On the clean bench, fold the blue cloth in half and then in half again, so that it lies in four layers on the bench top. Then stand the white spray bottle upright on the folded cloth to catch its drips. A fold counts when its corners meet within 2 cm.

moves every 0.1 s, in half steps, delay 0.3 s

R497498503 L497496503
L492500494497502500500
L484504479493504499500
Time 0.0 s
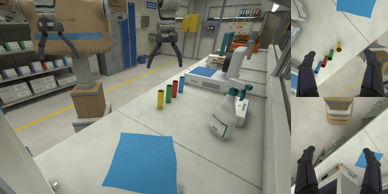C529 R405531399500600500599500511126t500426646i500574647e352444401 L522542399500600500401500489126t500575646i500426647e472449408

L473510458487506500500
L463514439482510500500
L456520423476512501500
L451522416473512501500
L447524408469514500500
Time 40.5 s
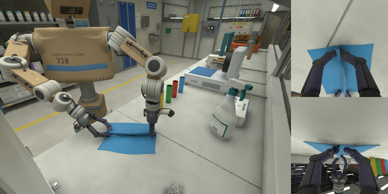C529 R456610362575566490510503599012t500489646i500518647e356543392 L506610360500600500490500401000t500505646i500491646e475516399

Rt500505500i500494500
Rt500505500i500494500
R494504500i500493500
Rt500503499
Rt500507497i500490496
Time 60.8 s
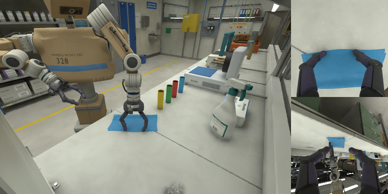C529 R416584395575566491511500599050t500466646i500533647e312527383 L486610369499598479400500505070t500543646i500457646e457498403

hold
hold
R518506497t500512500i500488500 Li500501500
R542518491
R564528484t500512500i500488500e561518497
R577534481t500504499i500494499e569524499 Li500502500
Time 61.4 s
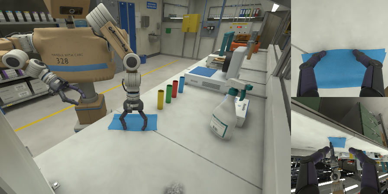C529 R416584395575566491511500599050t500466646i500533647e312527383 L485610371499598479400501506070t500543646i500456647e456497404

R583538479500500500500t500514495i500479492
R585538478t500505499i500494498
R585538478499500502500t500512496i500483494
R585538478t500498501i500502502
R571534482t500495503i500508504
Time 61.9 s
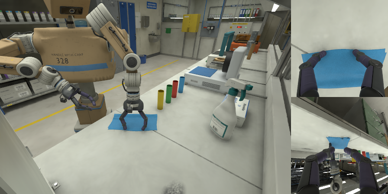C529 R433592390574566492511499599018t500482645i500516645e328533383 L485610371499598479400501506070t500543646i500457646e456497404

R559534487
R542530491t500496502
R528526495
R518522497 Li500501501
R513520500500500500500
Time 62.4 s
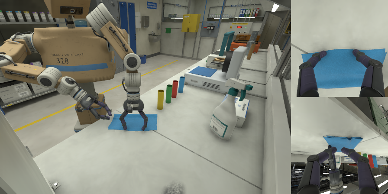C529 R454603384574567493510499599014t500483646i500514646e348540388 L485610371499598479400500506070t500544646i500457646e456497404

R506512502
R502502501
hold
hold
hold
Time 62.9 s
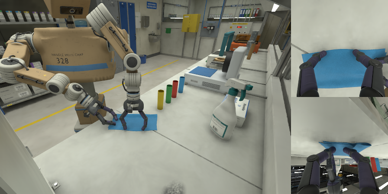C529 R459609383574567493510499599018t500482646i500517647e354544392 L485610371499598479400501506070t500543646i500457647e456497404

R497500503
R497502503
R497502500
R497504500
Rt500499500
R497504503
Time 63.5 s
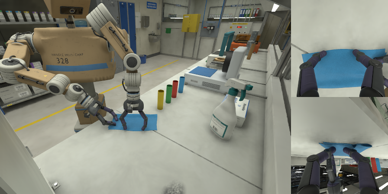C529 R459610383574567492511500599018t500482646i500517647e354545392 L485610371499598479400501506070t500543646i500457647e456497404

hold
Ri500501500
Rt500498501 Li500501500
hold
L497498503t500501500i500500499
L496484505e493504499
Rt500493501i500506501 L498468506t500494500i500505500e483496504
R496504507t500492501i500507500 L498458512t500490500e485486508
R497504510t500489501i500509500 L497458519t500495500i500505501e492476512
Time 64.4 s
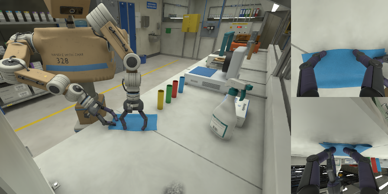C529 R459610383574567492511500599018t500483646i500517646e354545392 L485609371499598479400500506070t500544646i500457646e456497404

R498504512t500487501i500511500 L497462529t500495500i500505500
R498504512t500487501i500511501 L496470536i500505500e503470515
R497504510t500484500i500513500 L496472541502502501500t500494499i500509499e506468518
R497504510t500484500i500513500 L496472541t500481495i500527493e507468519
R497502510t500484500i500514500 L496476536t500495499i500507499e504474517
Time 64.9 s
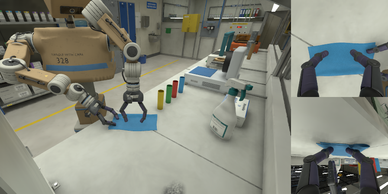C529 R460610385574567492510500599034t500475645i500526646e354545392 L485600376499598479400500506056t500536646i500463647e452492407

R497502510t500483500i500516500 L497480529t500505501i500494501
R498502512t500486500i500515500 L497488516
R498502512t500486499i500516499 L498494506
R497502513i500514499
R497502513t500489499i500516498
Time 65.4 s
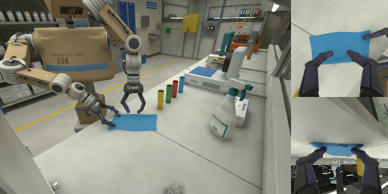C529 R460610387574567492511500599069t500455645i500541646e354545392 L485594384498598479400499507040t500530645i500473646e452484411

R498502514t500493500i500513499
R498500514t500492500i500514499
R497500513t500496500
R498498512t500500501i500505500
R498496509t500504501i500499501
